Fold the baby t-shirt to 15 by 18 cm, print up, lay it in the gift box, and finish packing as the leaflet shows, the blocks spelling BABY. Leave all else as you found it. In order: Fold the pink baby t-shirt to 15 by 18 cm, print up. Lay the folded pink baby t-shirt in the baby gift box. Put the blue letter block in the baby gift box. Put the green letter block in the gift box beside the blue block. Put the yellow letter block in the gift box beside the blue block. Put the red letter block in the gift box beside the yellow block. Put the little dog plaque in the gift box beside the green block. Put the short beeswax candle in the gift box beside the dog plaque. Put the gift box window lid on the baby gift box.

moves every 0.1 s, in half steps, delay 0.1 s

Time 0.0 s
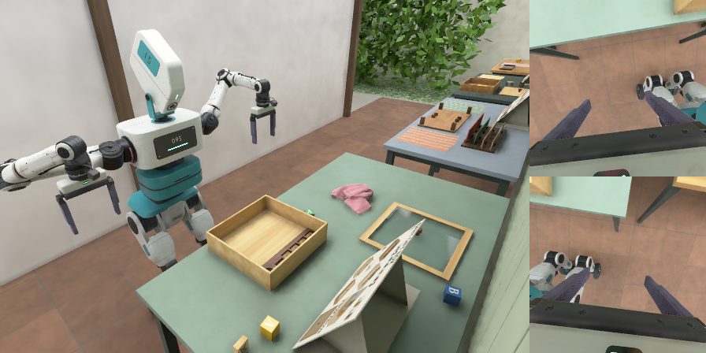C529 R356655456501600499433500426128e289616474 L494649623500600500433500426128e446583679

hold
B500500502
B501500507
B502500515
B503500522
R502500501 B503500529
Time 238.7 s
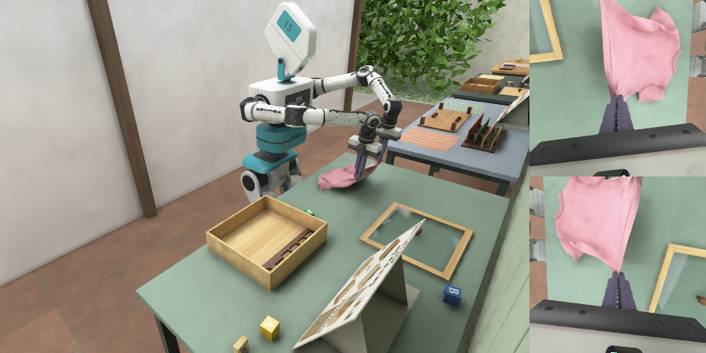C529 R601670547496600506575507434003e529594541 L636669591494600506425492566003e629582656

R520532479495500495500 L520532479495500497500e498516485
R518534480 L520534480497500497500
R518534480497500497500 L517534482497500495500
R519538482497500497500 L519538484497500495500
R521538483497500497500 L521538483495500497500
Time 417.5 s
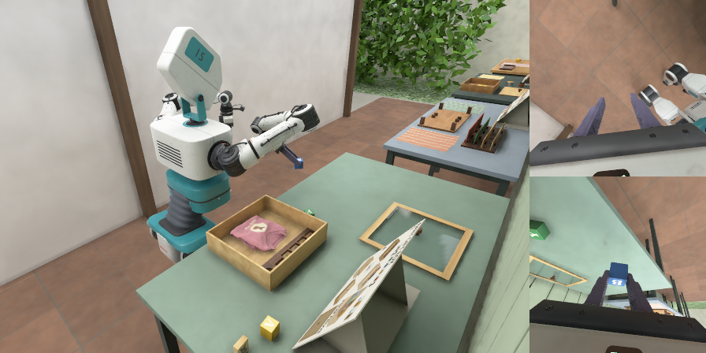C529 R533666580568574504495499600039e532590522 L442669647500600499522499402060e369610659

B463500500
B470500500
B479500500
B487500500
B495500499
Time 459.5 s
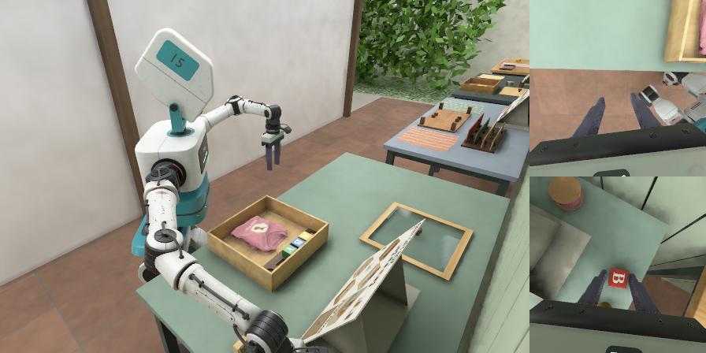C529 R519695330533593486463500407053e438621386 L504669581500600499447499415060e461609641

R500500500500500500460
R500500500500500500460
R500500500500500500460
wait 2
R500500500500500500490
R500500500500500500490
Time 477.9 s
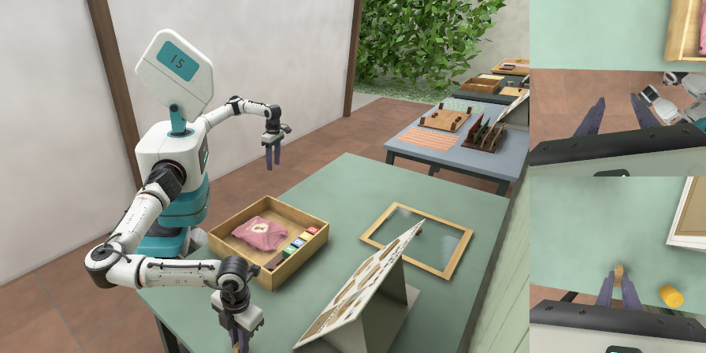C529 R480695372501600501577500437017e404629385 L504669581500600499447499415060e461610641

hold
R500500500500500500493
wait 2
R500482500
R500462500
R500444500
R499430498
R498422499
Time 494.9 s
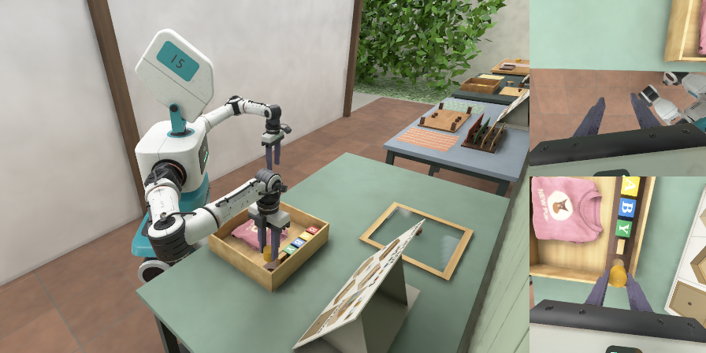C529 R500676437501600500574499433038e442614388 L504669581500600499447499415060e461610641

R501526498
R501526498
R500526500e498498499
R500524500
R502522501
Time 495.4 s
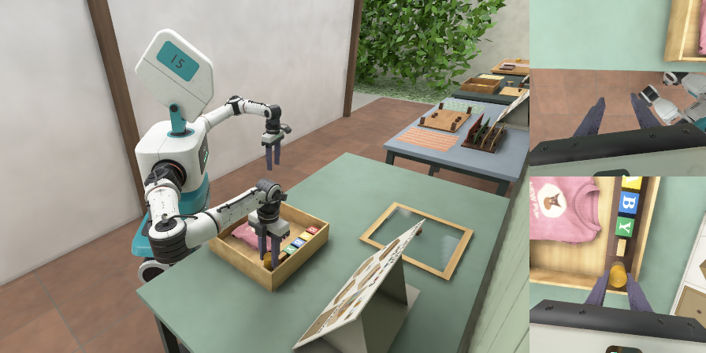C529 R500684437501600500574499433038e442615388 L504669581500600499447499415060e461610641

R501526498
R501526498
R500524500
R498514499
hold
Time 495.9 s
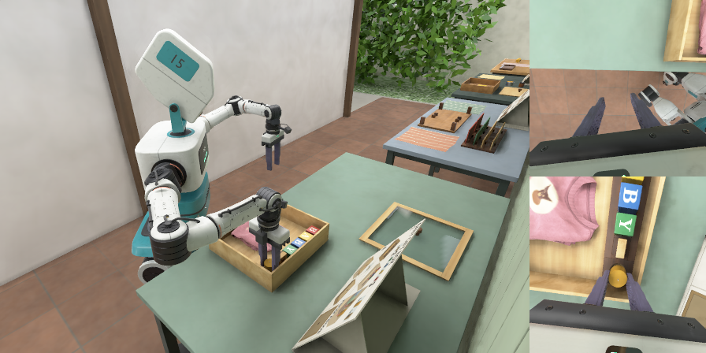C529 R500690437501600500574499433038e442616388 L504669581500600499447499415060e461610641

hold
hold
R501500502
R501502502
R501504502
R502506501
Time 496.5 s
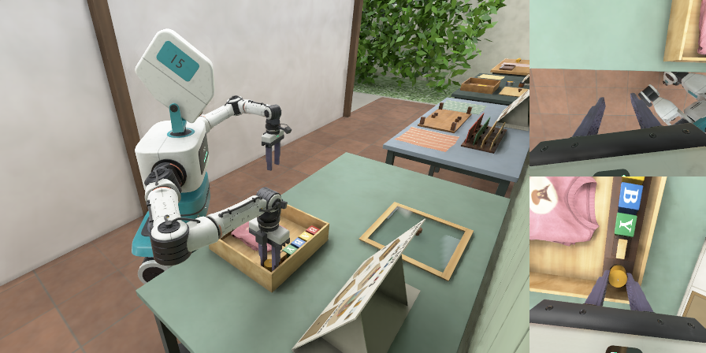C529 R500690437501600500574499433038e443616388 L504669581500600499447499415060e461610641

R500506500
R500506500
R500506500
R500504500
R500504500
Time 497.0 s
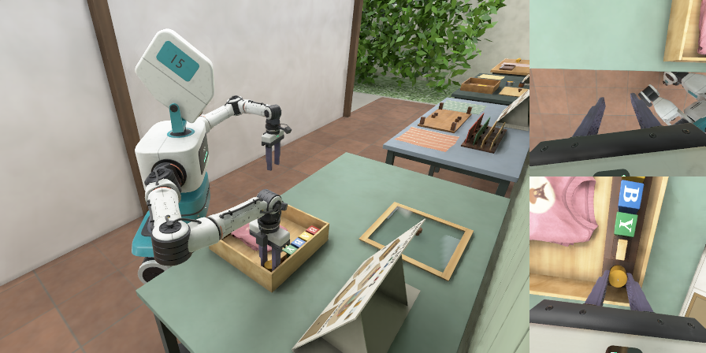C529 R501692437501600500574499433038e443617388 L504669581500600499447499415060e461610641

R500504500
R500504500
R500504500
R500506500
R500506500
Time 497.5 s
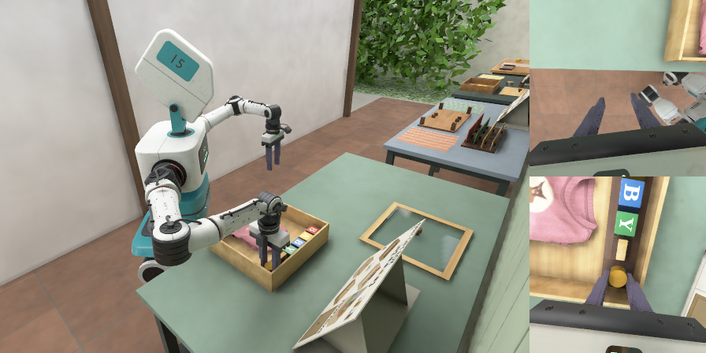C529 R501694437501600500574499433038e443617388 L504669581500600499447499415060e461610641

R500506500
R500506500
R500506500
R500500500
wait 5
R500500500500500500514
R500500500500500500506
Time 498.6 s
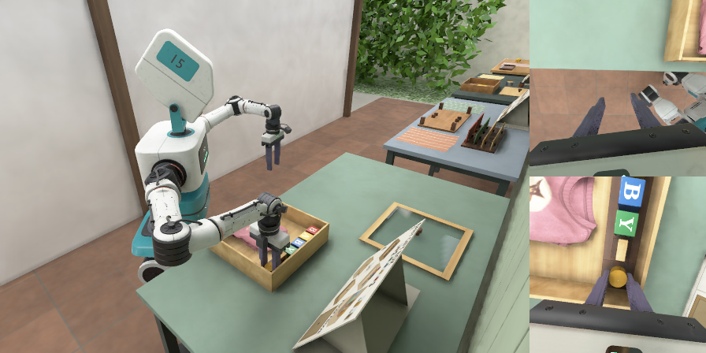C529 R501694437501600500574499433038e443617388 L504669581500600499447499415060e461610641

hold
hold
hold
hold
hold
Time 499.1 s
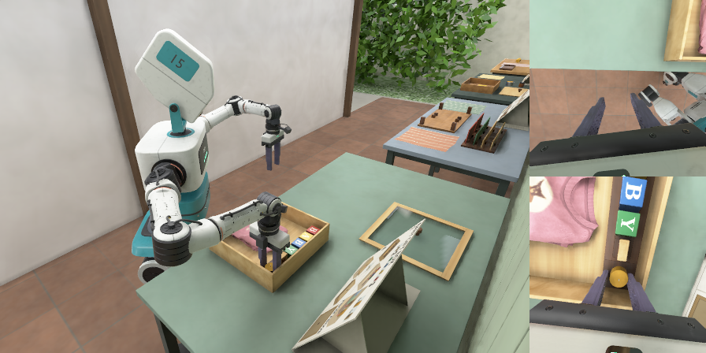C529 R501694437501600500574499433044e443617388 L504669581500600499447499415060e461610641

hold
hold
R500486500
R499470502
R499454504
R499442504
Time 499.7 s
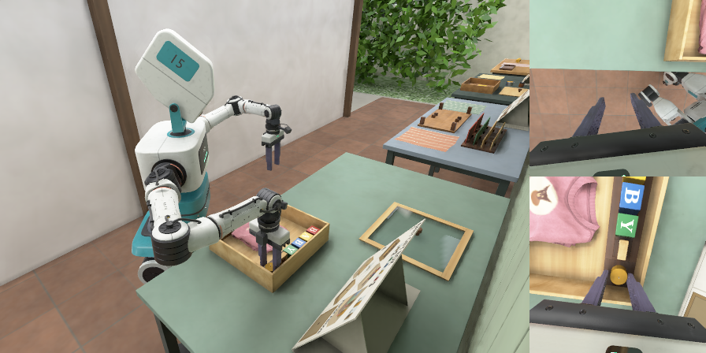C529 R500688438501600500574499433044e443616388 L504669581500600499447499415060e461610641

R499438504
R497438503
R497436503
R499438502
R502450501
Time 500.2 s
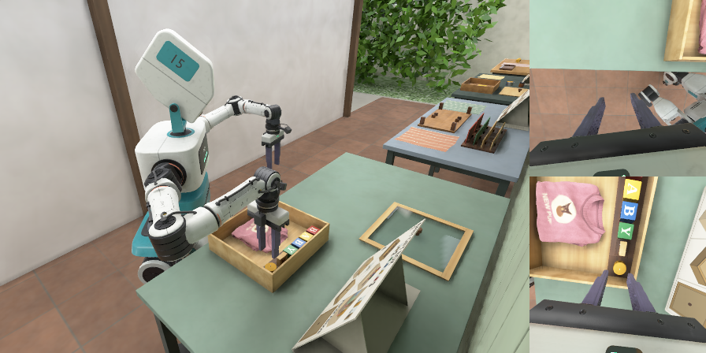C529 R500669438501600500574499433044e443612389 L504669581500600499447499415060e461610641

R501464498
R501482498
hold
hold
hold
hold
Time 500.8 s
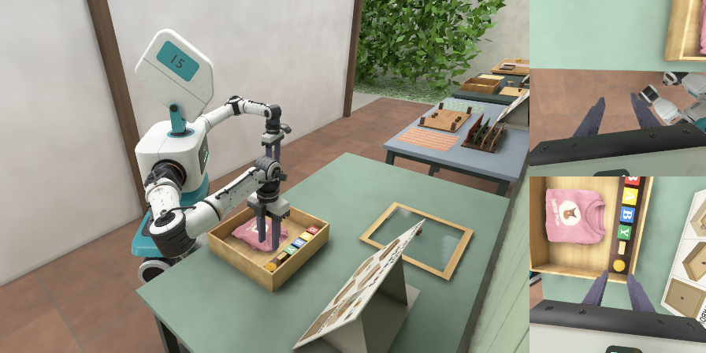C529 R500666438501600500574499433044e444611389 L504669581500600499447499415060e461610641

hold
B500500506
B500500516
B500500527
L499500502 B500500538
B500500547
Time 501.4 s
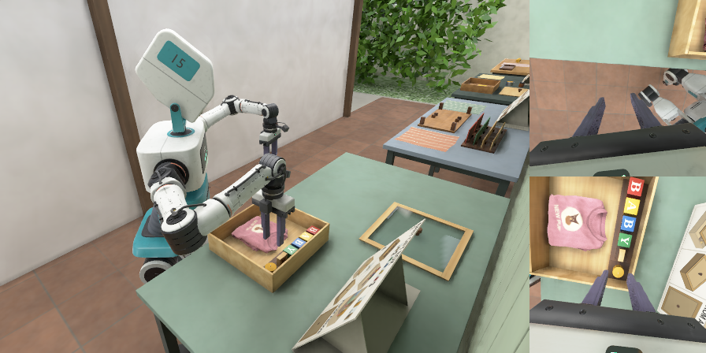C529 R506666446501600500579499439044e454611393 L499669589500600499454499411060e451610645

R501500502 L499500502 B500500555
B500500563
B500500569
B500500573
L498500499 B500500575
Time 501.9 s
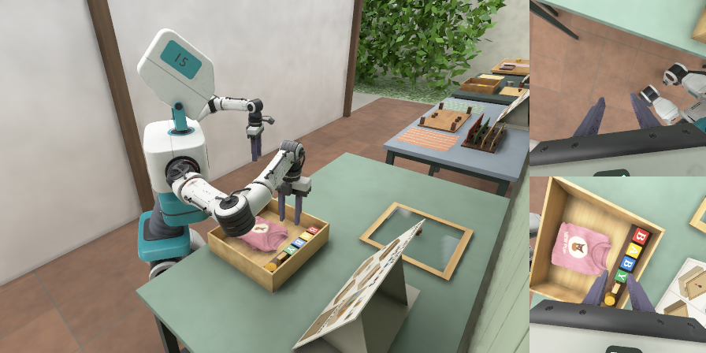C529 R522666475501600500592500460044e485611410 L479669612500600499477499403060e418610654

B500500576
B500500575
B500500573
L500500500 B500500569
B500500564
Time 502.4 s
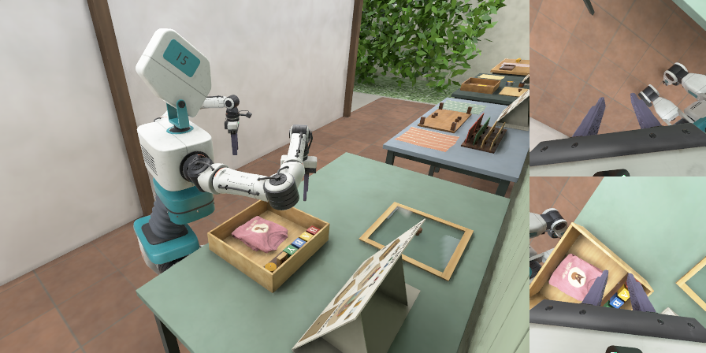C529 R530666511500600501599500488044e513611438 L450669630500600499506499400060e380610653

B500500556
B500500548
B500500539
R501500498 B500500529
L502500499 B500500517
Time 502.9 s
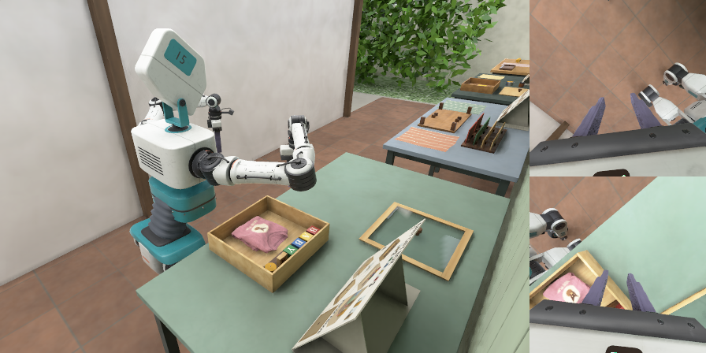C529 R530666533500600501600499505044e525611459 L430669636501600499523499403060e357610647

R501500498 L504500499 B501500507
R501500498 B505500501
B513500499
B524500499
B533500500
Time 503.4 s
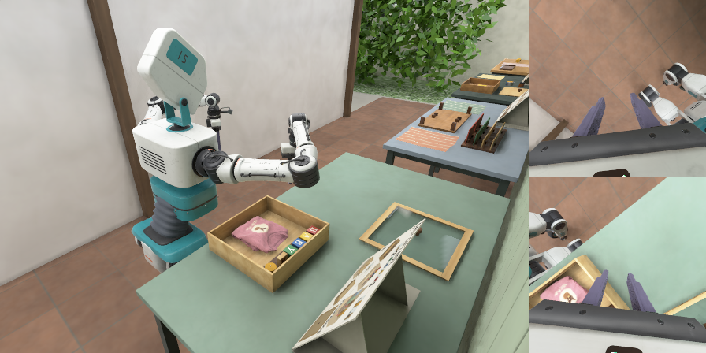C529 R533665538501600501600499506044e530611464 L433669641501600499524499403060e360610651

B542500501
B549500500
B555500500
B560500500
B563500500
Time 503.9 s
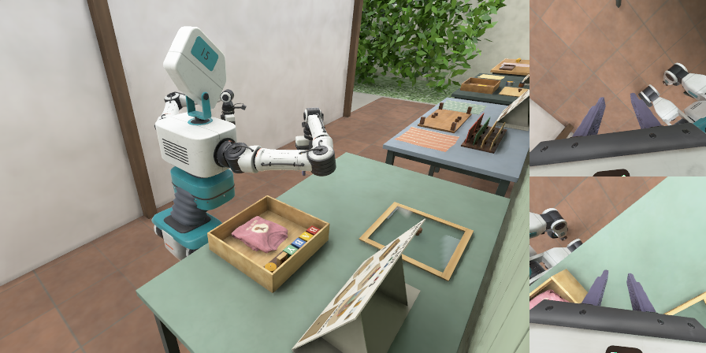C529 R552666559501600501600499506044e549611485 L452669662500600499524499403060e379610672

B565500500
B566500500
B566500500
B564500500
B560500500
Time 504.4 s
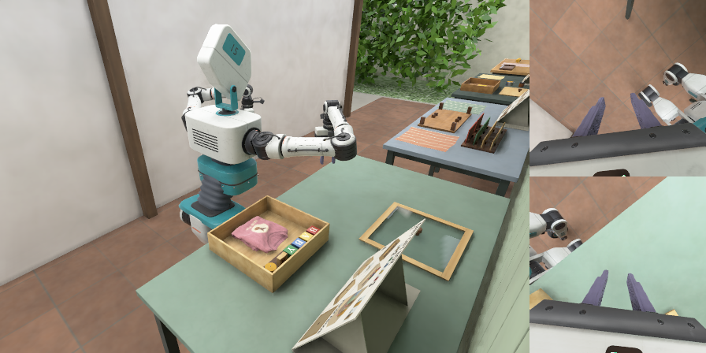C529 R577666587500600501600499506044e573611512 L477669689500600499524499403060e404610699

B555500500
B549500500
B541500500
B533500500
B525500500
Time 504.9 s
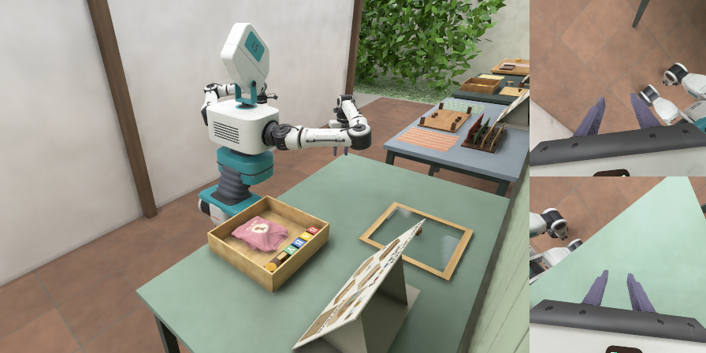C529 R594666606500600501600500506044e591611531 L494669708500600499524499403060e421610718

B515500500
B506500500
hold
hold
hold
